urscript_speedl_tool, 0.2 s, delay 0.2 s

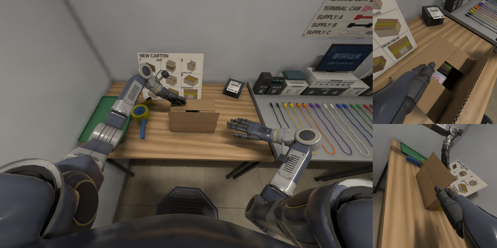R 279 555 284, -22 96 17, -77 -28 57, 28, tips 55 104 74, 27 143 97, 4 151 106, -18 145 98, -40 123 85. L -61 510 426, 27 72 -64, -55 -43 -72, 30, tips 55 -104 74, 26 -144 97, 4 -153 102, -13 -140 104, -40 -123 85. Base. Head 3 56. Camera 1435, 0 83 56, 100 0 0

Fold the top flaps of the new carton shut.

speedl(in_tool([0.222, 0.187, -0.002, 0.10, -0.11, 0.45]), a=5) # right
rq_move(180) # right
set_thumb([0.000, 0.000, 0.000]) # right
set_index([0.000, 0.000, 0.000]) # right
set_middle([0.000, 0.000, 0.000]) # right
set_ring([0.000, 0.000, 0.000]) # right
set_little([0.000, 0.000, 0.000]) # right
speedl(in_tool([0.001, 0.000, 0.000, 0.00, 0.00, 0.00]), a=5) # left
rq_move(175) # left
set_thumb([0.000, 0.000, 0.000]) # left
set_index([0.000, 0.000, 0.000]) # left
set_middle([0.000, 0.000, 0.000]) # left
set_ring([-0.006, -0.002, -0.002]) # left
set_little([0.000, 0.000, 0.000]) # left
set_base([0.000, 0.000, 0.00])
set_head([0.00, 0.00])
